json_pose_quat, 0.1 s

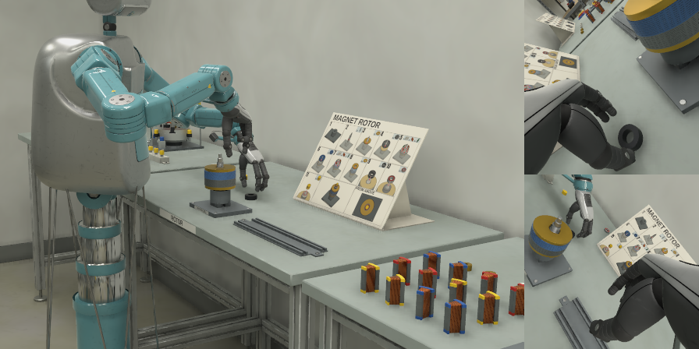R 411 -230 213, 0 0 -100, 64 77 0, 29, tips 15 16 124, 15 77 126, 7 43 74. L 452 114 44, 0 0 -100, -62 79 0, 56, tips 15 -12 124, 21 -82 125, 4 -83 125. Base. Camera 430 -2204 551, 2 98 -20, 100 -2 1
{"right": {"position": [0.411, -0.230, 0.213], "rotation": [0.001, -0.338, -0.941, -0.001], "gripper": 0.029, "thumb": [0.015, 0.016, 0.124], "index": [0.015, 0.077, 0.126], "middle": [0.007, 0.043, 0.074]}, "left": {"position": [0.452, 0.114, 0.044], "rotation": [0.001, 0.326, -0.945, 0.001], "gripper": 0.056, "thumb": [0.015, -0.012, 0.124], "index": [0.021, -0.082, 0.125], "middle": [0.004, -0.083, 0.125]}, "base": [0.000, 0.000, 0.000]}

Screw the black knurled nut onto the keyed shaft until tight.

{"right": {"thumb": [0.015, 0.016, 0.125], "middle": [0.006, 0.044, 0.073]}, "left": {"position": [0.450, 0.113, 0.029], "rotation": [-0.001, 0.326, -0.945, -0.003], "gripper": 0.044, "thumb": [0.015, -0.018, 0.124], "index": [0.021, -0.077, 0.125], "middle": [0.004, -0.078, 0.125]}}
